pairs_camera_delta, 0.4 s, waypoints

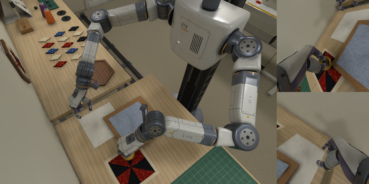R -265 103 914, 19 69 70, -73 57 -37, 30, tips 15 16 124, 15 78 125, 6 44 75, -10 40 66, -21 39 60. L -43 252 790, 2 69 72, 98 -16 13, 0, tips 17 -37 123, 23 -46 123, 5 -59 126, -11 -43 56, -22 -42 51. Base. Camera 859, 0 -58 -81

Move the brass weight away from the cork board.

R: position x=+0 y=+0 z=+0 grip=+1 thumb thumb_x=+0 thumb_y=-1 thumb_z=+0 index index_x=+0 index_y=+0 index_z=+0 middle middle_x=-1 middle_y=+0 middle_z=+0 ring ring_x=+0 ring_y=-1 ring_z=-1 little little_x=+1 little_y=+0 little_z=+0 | L: position x=+154 y=+2 z=+21 rotation rx=-8.4 ry=-3.7 rz=-9.0 thumb thumb_x=-5 thumb_y=-20 thumb_z=-9 index index_x=-2 index_y=+6 index_z=-3 middle middle_x=+0 middle_y=+20 middle_z=-11 ring ring_x=+0 ring_y=+1 ring_z=+0 little little_x=+1 little_y=+0 little_z=+0 | base forward=+0 left=+0 turn_left=+0.0
